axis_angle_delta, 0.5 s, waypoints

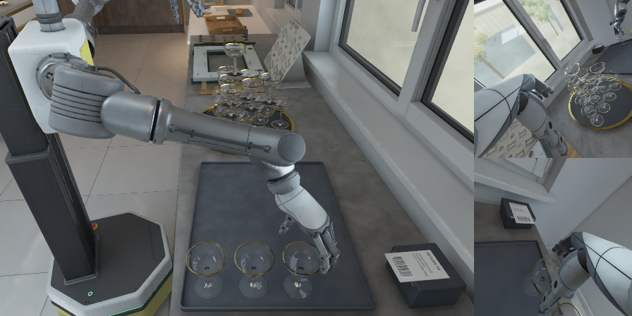R 540 -728 142, 0 0 -100, 44 -90 0, 104, tips 9 -10 133, 25 112 135, 7 113 135, -12 113 132. L 517 346 385, 23 -21 -95, -71 63 -31, 104, tips 9 10 133, 25 -112 135, 6 -113 135, -11 -113 131. Base. Camera 250 -1123 704, 26 77 -58, 95 -32 0

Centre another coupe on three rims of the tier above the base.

right position: -0.1 0.1 -3.3; rotation: -0.43 -0.86 -0.29 0.2; thumb: 0.0 0.0 0.0; index: 0.0 0.0 0.0; middle: 0.0 0.0 0.0; ring: 0.0 -0.1 0.0
left position: 0.0 0.0 0.0; index: 0.0 0.0 0.0; middle: 0.0 0.0 0.0
base: 0.0 0.0 0.0
